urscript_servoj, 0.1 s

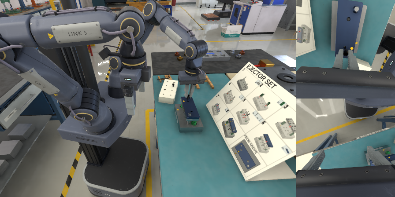R joints -18 -10 -1 103 -19 93 17, 302 -243 280, 0 0 -100, 0 100 0, 110. L joints -18 40 17 83 -29 73 150, 479 17 134, 0 0 -100, -96 -27 0, 12. Torso joints 480. Base. Camera 433 -616 589, -19 76 -62, 97 22 -2
servoj([-0.3121, -0.1794, -0.0159, 1.7997, -0.3376, 1.6253, 0.2960]) # right
rq_move(0) # right
servoj([-0.3212, 0.6912, 0.2937, 1.4404, -0.5039, 1.2738, 2.6259]) # left
rq_move(228) # left
set_torso([0.480])
set_base([0.000, 0.000, 0.0000])

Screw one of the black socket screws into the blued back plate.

servoj([-0.3210, 0.6974, 0.2935, 1.4323, -0.5048, 1.2752, 2.6222]) # left
rq_move(255) # left
